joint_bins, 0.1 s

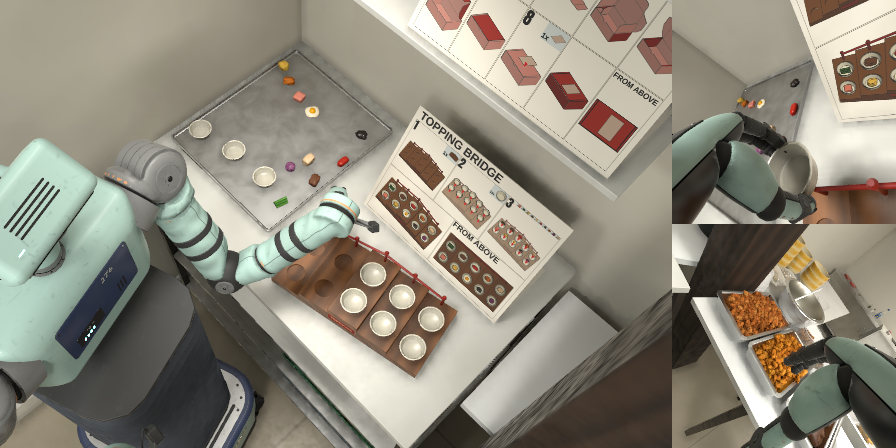R joints 82 84 -67 141 -142 92 -126, 390 -211 284, 0 0 -100, 100 0 0, 81, tips 13 -10 103, 18 89 104, 3 89 105. L joints 26 -5 36 118 6 -157 122, 320 452 132, 0 1 -100, 46 -89 0, 47, tips 12 -10 104, 18 -69 105, 3 -69 105. Torso joints 325. Base. Camera 590 -222 1448, -18 44 -88, 90 44 3

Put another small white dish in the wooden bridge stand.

128 128 128 128 128 128 128 255 128 128 128 128 128 128 128 128 128 132 124 123 120 132 118 147 102 128 128 128 128 128 128 128 128 128 128 128 128 128
